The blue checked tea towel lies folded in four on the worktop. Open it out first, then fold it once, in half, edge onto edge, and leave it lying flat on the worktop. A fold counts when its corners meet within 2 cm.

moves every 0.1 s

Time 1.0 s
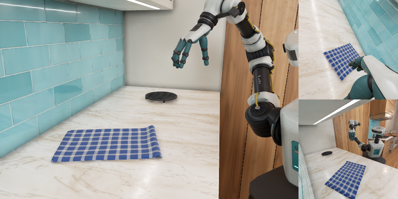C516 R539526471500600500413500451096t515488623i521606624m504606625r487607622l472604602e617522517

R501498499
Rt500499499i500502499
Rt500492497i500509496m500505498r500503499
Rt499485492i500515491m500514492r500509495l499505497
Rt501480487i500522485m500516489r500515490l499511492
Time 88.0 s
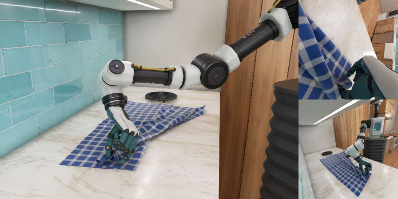C516 R477585411463585462589521460016t515525624i515569625m506544574r490540566l479539560e548529449

Rt500502500i500499500
Rt501505499i501496499r500500499l500500499
Rt501510498i501490498m500500497r500500497l500500498
Rt501514497i501487497l501500497
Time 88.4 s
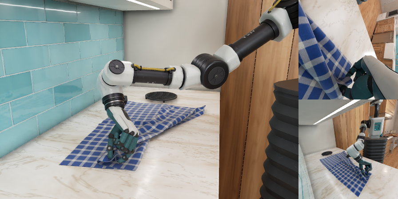C516 R477585411463585462589521460005t516533623i516562624m506544572r490540564l479539558e548529449

Rt501512497i501489497m500500497r500500497
Rt501510497i502490497m500500497r500500497l501501497
Rt500507498i501493498m500500497r500500497
Rt500508498i501492498m500500497r500500497l500500498
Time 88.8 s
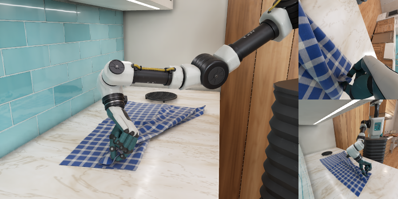C516 R477585411463585462589521460000t516541622i517555623m506544568r490540561l479540555e548529449

Rt500509497i501491497m500500497r500500497l500500498
Rt501510497i502490497m500500497l500500498
Rt501511496m500500497r500501497l500501498
Ri502489496m500500497l500501498
Rt500512496i501488496m500501498
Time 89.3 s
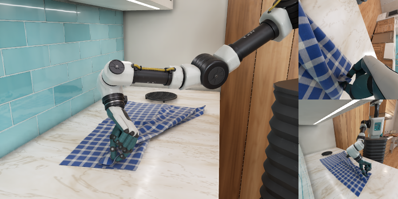C516 R477585411463585462589521460000t517541622i517555623m507544564r491541557l479541552e548529449

Rr499501499l500501499
Ri502488495
Rt501514495i502487495r499501499
Rr500502499
R502494499499500500500
R503489499498501500500
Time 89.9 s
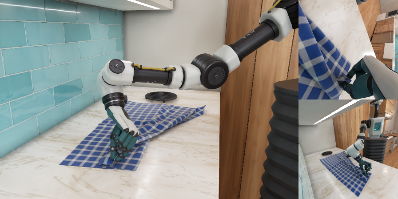C516 R477584411463585461589520459000t516540623i516554624m507545563r490543556l478542551e549529449

R505482499497501499500t501515494
R507477498496501498500
R510470496496501498500
R512468495495501498500
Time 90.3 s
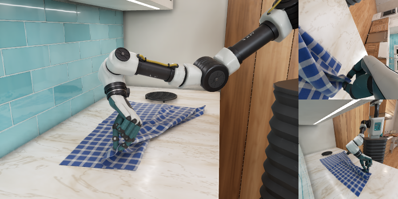C516 R479574410464583458589516457000t516540623i516554624m507545563r490543556l478542551e550532453

R509475496
R505488498498500499500
hold
Ri503486494
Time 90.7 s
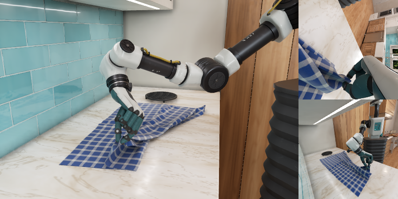C516 R481570409465582455589514456000t516541623i516554624m507545563r490543556l478542551e551533455

hold
R502497500
R508485497498500500500i501486494
R516469493495501499500
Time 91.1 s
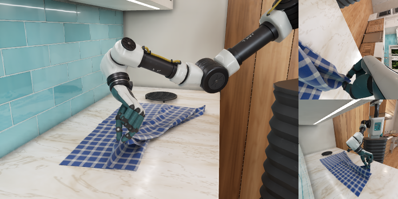C516 R482568408465582455589513456000t517541623i517554624m507545563r490543556l478542551e551534456

R525458489493501498500
R532456486493500497500
R539462482493499496500
R543471478494498495500
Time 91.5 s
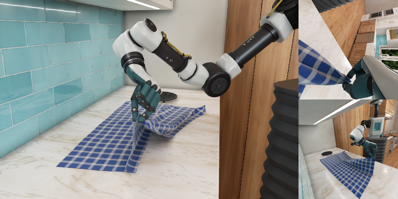C516 R495551402468578447589505455000t516541623i516554624m507545563r490543556l478542551e555538461

R548485475495498493500
R549499474496497491500
R547514476497498490500
R541524479498499490500
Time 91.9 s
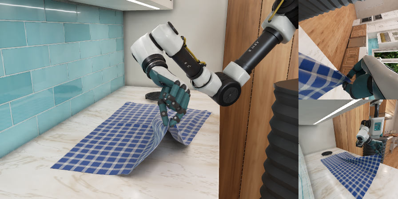C516 R512551393478579442590494457000t516541623i516554624m507545563r490543556l478542551e563546459

R534531482499500490500
R528534485499500491500
R523536488500501492500
R519535491501502493500
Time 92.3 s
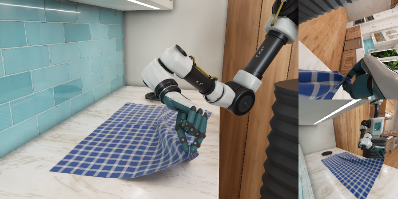C516 R525567386488580442588481456000t516541623i516554624m507545563r490543556l478542551e574553455

R515532492502502494500
R512529493502502495500
R509526495502502496500
R508523496501502496500
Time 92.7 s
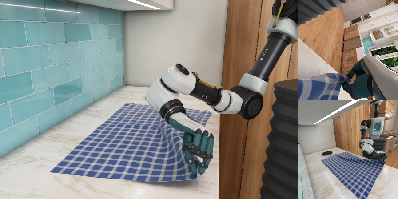C516 R529579384493583444585476453000t516541623i516554624m507545563r490543556l478542551e580556453

R506519497501502497500
R505516498502502498500
R504510498
hold
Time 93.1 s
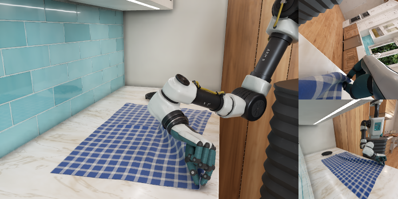C516 R531585383494584446583474451000t516541623i516554624m507545563r490543556l478542551e582557452

R501499499500500500500
hold
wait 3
Rt501511496i502490496m500500501r500499501l500500501
Rt500500499i500499499m500498504r500497503l501498503
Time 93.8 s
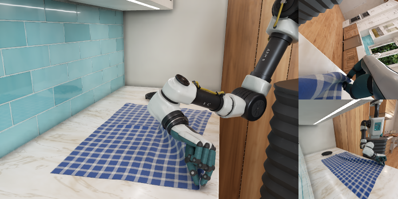C516 R531585383494584446583474451000t516541623i516554624m507545563r490543556l478542551e582557451

Rt499490501i499509501m500498507r500497508l501498505
Rt499488501i499511501m500499506r500499505l500499504
Rt499489502m500500504r500500503l500499503
Rt500495501m500500502r500500502l500500502
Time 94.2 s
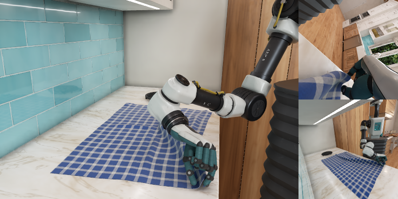C516 R531585383494584446583474451009t515530624i516564625m507543570r490541562l478539556e582557451

Rm500500502
Rt500498500i499502500m500500502r500500502l500500502
R502493503t500492500i499508501m500500502r500500502
R502484508i500507500r500500502
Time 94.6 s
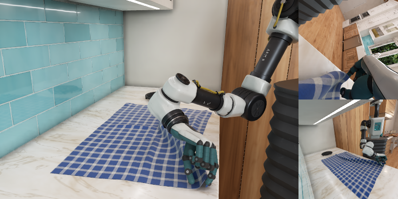C516 R531584384494584446583474451018t515524625i515570626m507543573r490540565l478539559e582557452

R502473511500499501500i500505500m499501502l501500501
R502465512500498501500
R503461511500497502500
R502462508500498502500
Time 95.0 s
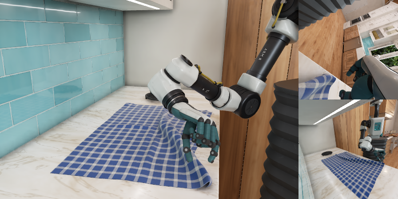C516 R532570389493583445585476453023t515520625i515573625m506544574r490540566l479539559e580557457

R502473504499498502500
R501487501
hold
R501499499
hold
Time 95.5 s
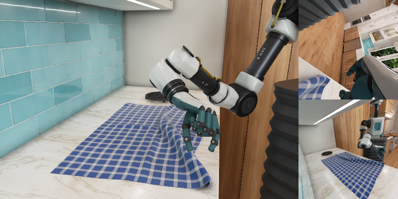C516 R531566390493583445586477455023t515520625i515573625m506544575r490540566l479539559e577556459

R499499503501502500500t500492500i500508500
R489499512503506500500t500480500i500520500
R479500523505511500500t500481500i500519500
R470501532507515500500
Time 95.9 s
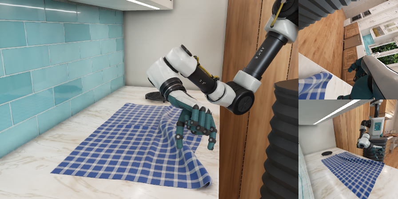C516 R528566393490584447583478450043t515508625i515587626m506544575r490540566l479539559e575555464

R466502536507517501500
R464501537507518501500
R464501537507518501500
R464501537507519501500
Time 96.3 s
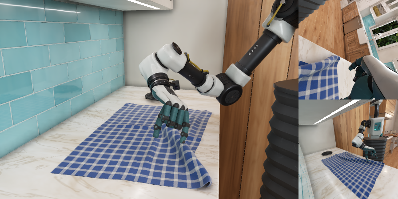C516 R514567408479589459569484429054t515500625i515594625m506544575r490540566l479539559e571550478

R464501536506519502500
R464502537505519502500
R464502538505519502500
R464502538505519502500
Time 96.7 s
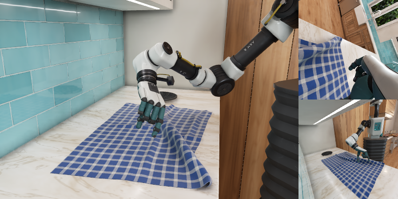C516 R498568424469591473548491413054t515500625i515594625m506544575r490540566l479539559e568544489

R464502537504519502500
R464503536503519503500
R464504536503519503500
R464504536503519503500
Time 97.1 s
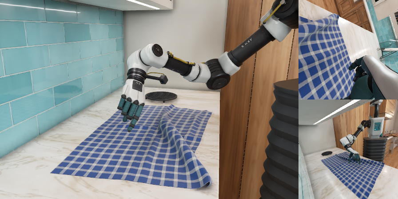C516 R481571442461591489521497402054t515500625i515594625m506544575r490540566l479539559e566539495

R464505536502519504500
R465508535501519504500
R468512533501519504500
R472517528501517504500
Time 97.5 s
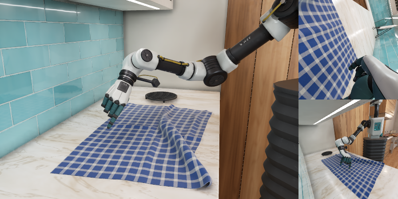C516 R466574457456590502494499400054t515500625i515594625m506544575r490540566l479539559e563537496

R479522521501515504500
R488525511501511503500
R496525504500509501500
R500522500500506500500
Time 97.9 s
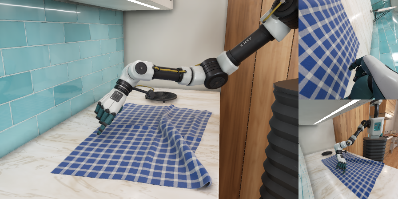C516 R460584464455588510477500403054t515500625i515594625m506544575r490540566l479539559e564539493

R502516499500504500500
R501507498500502501500
R502503499t501500500
Rt502500500
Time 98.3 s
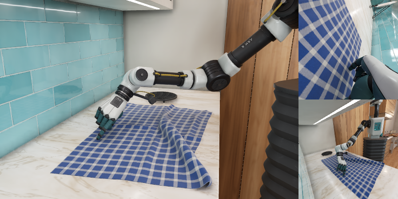C516 R460588464454588512473499404055t513499624i515594625m506544575r490540566l479539559e564541491

hold
R501502499t503500500
R497502499t504500500
R491502500500501499500i501501500
R484502500500502499500
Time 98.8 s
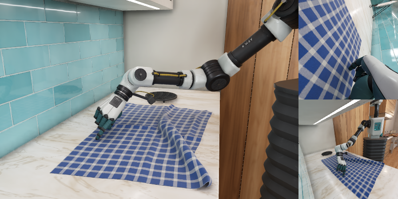C516 R458588464455588512473499404056t515498624i515594625m506544575r490540566l479539559e563540489

R479502500500503500500t503502500
R480503498500502500500t502503501
R483503498500502500500t502504501
R489502499
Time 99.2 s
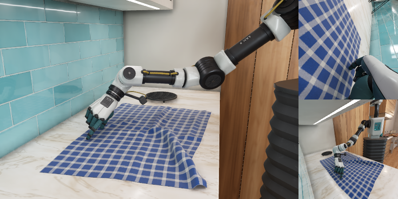C516 R450588464455588514469500405058t516497624i515595625m506544575r490540566l479539559e556536482

Rt502505501i500499500
hold
Rt501505501
Rt501506500
R501498498499501499500t501497501i500508500
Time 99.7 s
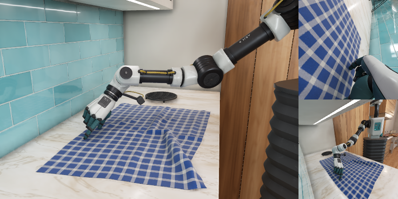C516 R449588465455588515469500405056t515498624i515595625m506544575r490540566l479539559e554535480

R501485498498505496500t502493500i500510499
R501471495497509494500t502491499i500510498
R503462489496511493500t500495498i500502499
R508465480495512492500t499497499
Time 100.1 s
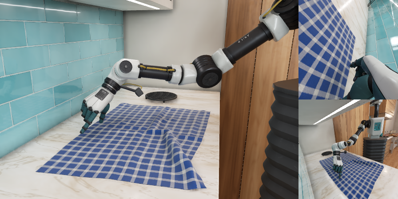C516 R449580463463592516459499409068t517491624i515604624m506544575r490540566l479539559e554535481

R513473470494513491500
R516482463494514491500i500502499
R516489459493515491500
R517492457493515492500t499501500
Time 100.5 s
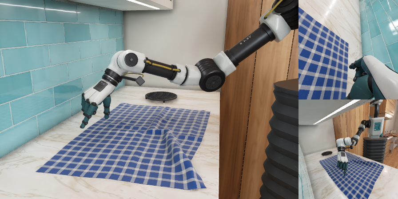C516 R455572449478597513442498419068t516489623i515600626m506544575r490540566l479539559e555538474

R517494456492516493500
R518496456492517493500
R518498457492517493500
R518499457492517494500
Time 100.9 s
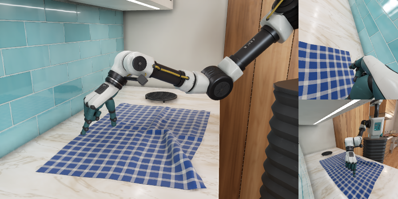C516 R462571431490599506424496435067t515490623i515599626m506544575r490540566l479539559e559542462

R518500458492516494500
R518501458492516495500
R518504458492517495500
R517509460492517495500
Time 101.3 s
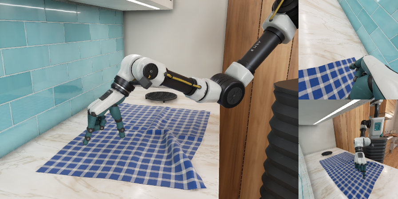C516 R468573414498600496411496454067t515490623i515599626m506544575r490540566l479539559e564546450

R515516465492516495500
R512522472493515496500
R508526484495514497500
R505526494496512498500
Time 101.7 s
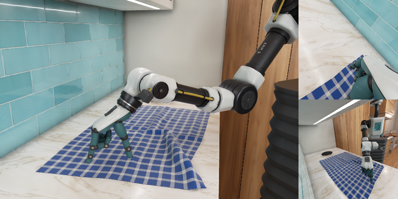C516 R473581402502599486403498475067t515490623i515599626m506544575r490540566l479539559e570548441

R502522499498509498500
R501516500499507499500
hold
R502502500
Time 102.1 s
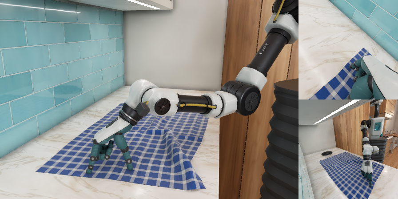C516 R473588402501599483401499485067t515490623i515600626m506544575r490540566l479539559e572549440

Ri500505498
R502502500500500499500i500506498
hold
R501502500i500506498
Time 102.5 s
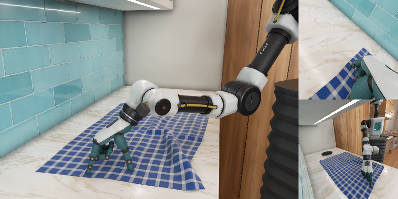C516 R473588402501598483401499485068t515490623i515602625m506544575r490540566l479539559e572549440

R497501498500502499500
R491501495500504500500
R485501492500505500500
R483500491501506500500t501501500
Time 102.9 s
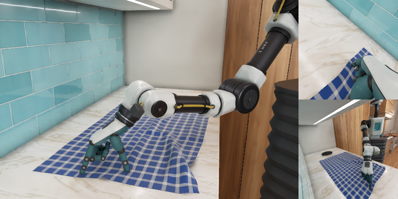C516 R469588400501598482401499490072t515488623i515606624m506544575r490540566l479539559e568546438

R483501492501506500500
R486500493500505500500t501502500i499500500
R493500496500503500500i500499500
Rt501503500i500498500
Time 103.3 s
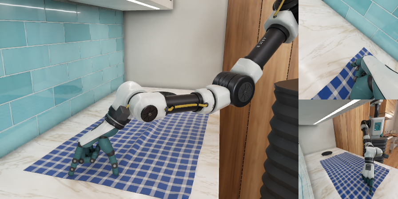C516 R463588397501598482400500497070t515490623i515606623m506544575r490540566l479539559e563540434

R501494500t500504501i500498501
R502487500
R501476500t500502501i500498501
R501466500t500498501
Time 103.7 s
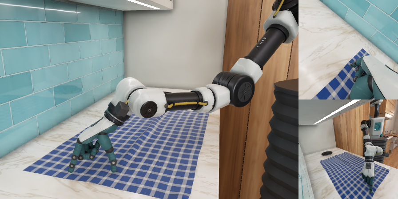C516 R463584397500598483400500497066t515493624i515604624m506544575r490540566l479539559e563540434

R501452500t500497500
R502446500
R502460499
hold
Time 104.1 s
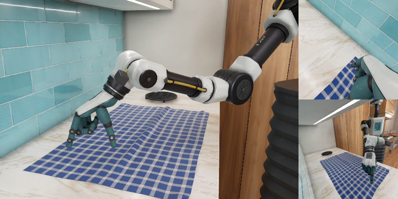C516 R463567398500598483400500497069t515490624i515604624m506544575r490540566l479539559e562538433

R501496499500500500500
R501499500
hold
hold
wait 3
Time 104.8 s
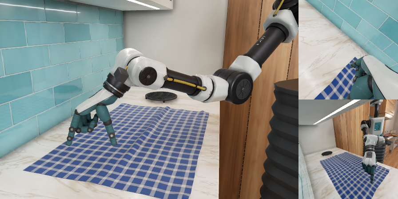C516 R463566397500598483400500497069t515490624i515604624m506544575r490540566l479539559e561537433

hold
hold
hold
hold
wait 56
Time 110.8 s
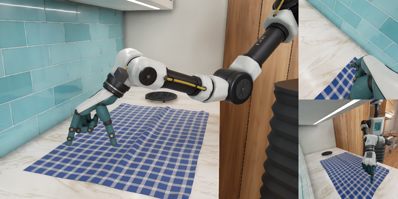C516 R463566397500598483400500497069t515490624i515604624m506544575r490540566l479539559e561537433

R507498497502493501500t500508501i500492501
R512498494503485502500t500515501i500485501
R515499492503480502500i500486500
R515499492503480502500t499510500i500489500
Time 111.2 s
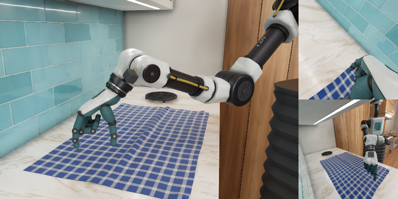C516 R466566396501599485401498484052t516501625i515592626m506544575r490540566l479539559e563539433

R515499492503481502500t499511500i500488500
R515499492503481503500t500512500i500487500
R516499492502480503500t500510500i500495500
R516499492502480503500t500502500i500499500
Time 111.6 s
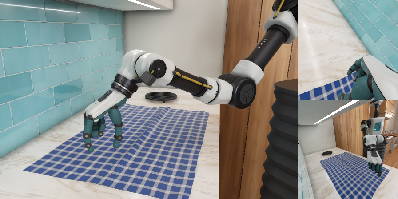C516 R472567393501600490411496454029t515516625i515577625m506544575r490540566l479539559e565542435

R515498492502481504500t501504499i501491499m500500499r500500499l500500499
R516499492502481504500t500502500i500497500r499500500l500500501
R517500492502481504500t501509499i501491499r500500499l500500499
R516499492502480504500t499501500i499502500m500500501r500500501l500500501
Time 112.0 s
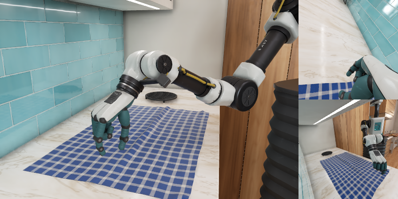C516 R478567390497600493427493432023t515520624i516572625m506544574r490540566l479539559e567544436

R516499492502480504500
R516499492502481504500t499497500
R516499492501481504500
R516499492501481504500
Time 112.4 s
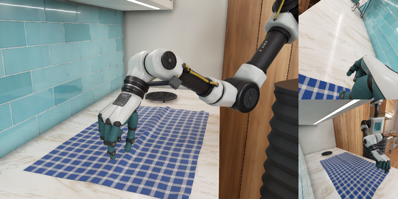C516 R484567387493600495448492415024t515520624i515574625m506544575r490540567l479539560e569545436

R516499493501481504500
R516499493501481504500
R516499493500480505500
R516499493500481505500
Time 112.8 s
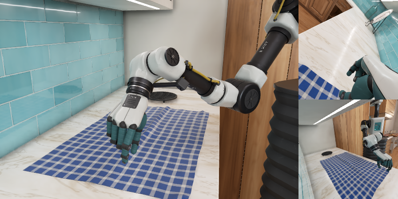C516 R489568384489599494470491405024t515519624i515574625m506544575r490540567l479539560e570546437

R516499493500481505500
R516499492500481505500
R516499493500480505500
R516499493500481505500
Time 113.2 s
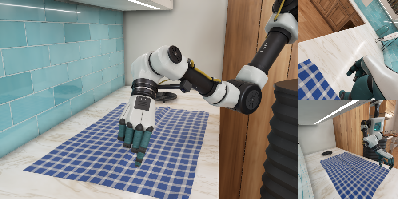C516 R495568381483598490501490401024t515519624i515574625m506544575r490540567l479539560e570547436

R516499493499481505500
R516499493499481505500
R516500494499481505500
R516499493498481505500
